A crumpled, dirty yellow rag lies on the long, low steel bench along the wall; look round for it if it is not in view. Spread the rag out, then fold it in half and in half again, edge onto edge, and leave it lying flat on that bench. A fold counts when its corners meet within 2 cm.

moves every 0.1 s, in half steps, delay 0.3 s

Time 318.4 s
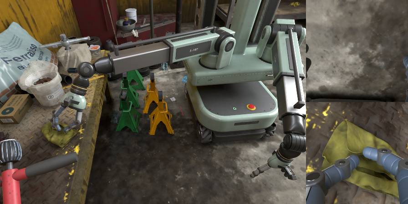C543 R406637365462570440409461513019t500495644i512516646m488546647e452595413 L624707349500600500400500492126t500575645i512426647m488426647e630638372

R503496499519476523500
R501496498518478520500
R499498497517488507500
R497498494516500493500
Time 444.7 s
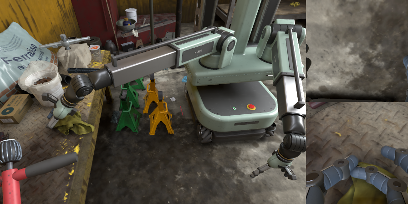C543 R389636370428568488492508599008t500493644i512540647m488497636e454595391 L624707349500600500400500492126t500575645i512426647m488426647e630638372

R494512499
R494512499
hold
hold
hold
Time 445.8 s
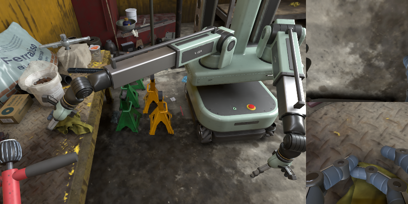C543 R388638370428568488492508599009t500492644i512540647m488497636e453597391 L624707349500600500400500492126t500575645i512426647m488426647e630638372

Rm500506504
Rm500507504
Rm500508504
Rm500509504
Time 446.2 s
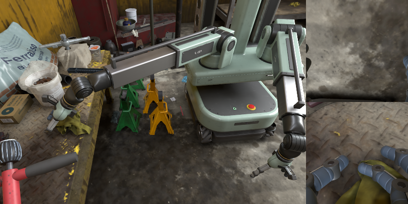C543 R388638370428568488492508599028t500479645i512540647m488509644e453597391 L624707349500600500400500492126t500575645i512426647m488426647e630638372

Rm500511504
Rm500512504
Rm500513504
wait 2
R501490503t500484500i500495500m500519499
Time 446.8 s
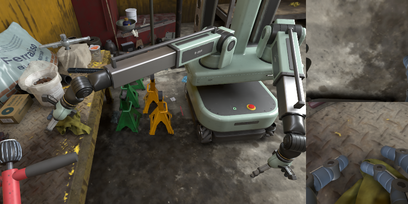C543 R388637369427568488492509599030t500479645i512540647m488513647e453597391 L624707349500600500400500492126t500575645i512426647m488426647e630638372

R505474503t500472500i500507500m500541497
R516444505t500465500i500518500m500548496
R532418505t500474500m500534497
R551418504503496499500m500513500
R567430504504494498500m500500501
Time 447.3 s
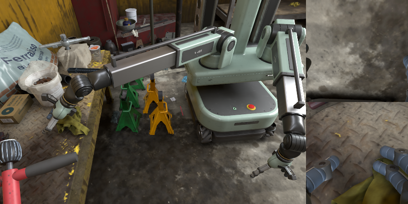C543 R388635370428568488492508599062t500461646i512542647m488539647e453596391 L624707349500600500400500492126t500575645i512426647m488426647e630638372

R578446506507490495500
R586456508507486495500m500497501
R594466509509484493500
R603472509509484493500
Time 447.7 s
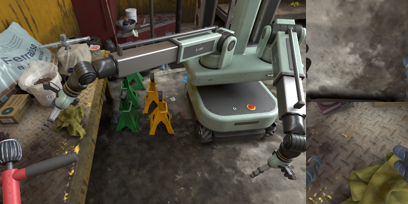C543 R397623371428569488490507599100t500441646i512557647m488560646e460585392 L624707349500600500400500492126t500575645i512426647m488426647e630638372

R612480510510484492500
R612484510510484492500
R584492507506488494500
R546494504
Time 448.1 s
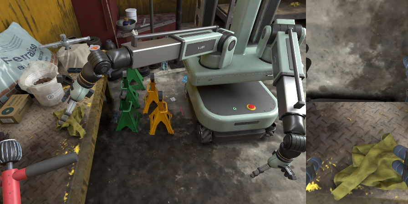C543 R413618372432572485481503598100t500441646i512558647m488558647e472579396 L624707349500600500400500492126t500575645i512426647m488426647e630638372

hold
hold
hold
hold
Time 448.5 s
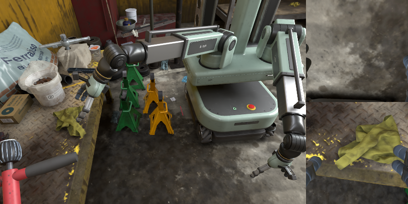C543 R426617373435574483475500597100t500441646i512558647m488558647e484577399 L624707349500600500400500492126t500575645i512426647m488426647e630638372

Rt500515501i500484501m500502502
Rt500524502i500481501
Rt500523501i500481500m500503501
Rt500520500i500482499m500505500
Rt500519500i500485499m500506500
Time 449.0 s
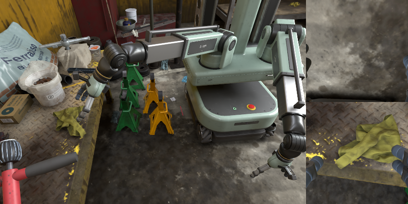C543 R426617373435574483475500597091t500448647i512551647m488560648e485576399 L624707349500600500400500492126t500575645i512426647m488426647e630638372

Rt500517500m500506500
Rt500517499m500506499
Rt500515498m500507499
Rt500510498
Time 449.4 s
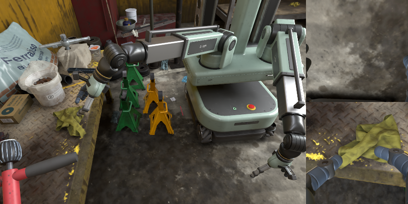C543 R426617373435574483475500597057t500474648i512530647m488566648e484576399 L624707349500600500400500492126t500575645i512426647m488426647e630638372

Rm500504499
hold
hold
R504508486505504499500
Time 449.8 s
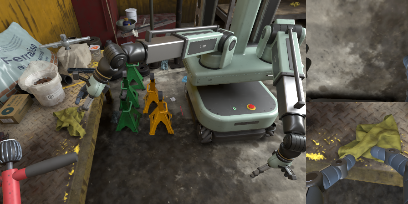C543 R426617373435574483475500597043t500490646i512527647m488573647e484576399 L624707349500600500400500492126t500575645i512426647m488426647e630638372

R506516474508510498500
R508524463511514497500
R510524459513514498500
R510526459513514498500
R510526459513514498500
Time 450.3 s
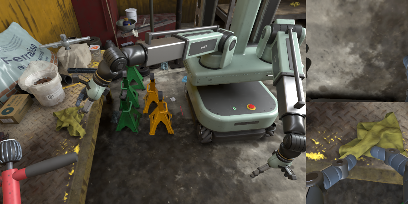C543 R426619371436575487478498597042t500491646i512526647m488574647e484577396 L624707349500600500400500492126t500575645i512426647m488426647e630638372

R507526460513514498500
R507524460514514496500
R509526461514516496500
R509524461511514497500
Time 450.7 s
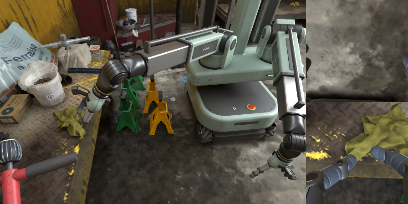C543 R428623364436577498486491599042t500491646i512526647m488574647e485580385 L624707349500600500400500492126t500575645i512426647m488426647e630638372

R507516472508510498500
hold
hold
hold
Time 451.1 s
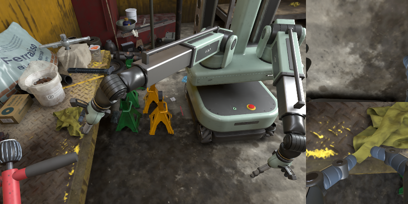C543 R429628358438578509494484599042t500491646i512526647m488574647e484583373 L624707349500600500400500492126t500575645i512426647m488426647e630638372

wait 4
R500498500
hold
hold
Rt500487500i500492502
Rt500485501i500490501
Rt500484501i500489500
Rt500482501i500487498
